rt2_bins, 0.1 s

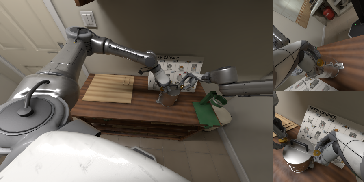R 660 -84 175, -19 29 -94, 85 53 -1, 20, tips 15 32 134, 26 68 135, 7 68 135, -11 47 60. L 574 45 176, 29 -17 -94, 50 87 -1, 39, tips 14 -23 134, 26 -78 136, 7 -78 135, -11 -43 71. Base. Head 25 51. Camera 126 32 659, 57 27 -78, 43 -90 0

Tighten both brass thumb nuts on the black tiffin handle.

0 128 128 128 128 128 128 244 128 128 128 128 128 128 128 128 128 128 128 128 128 128 128 128 127 128 179 128 125 128 128 131 128 128 131 128 128 128 128 128 128 128 128 128
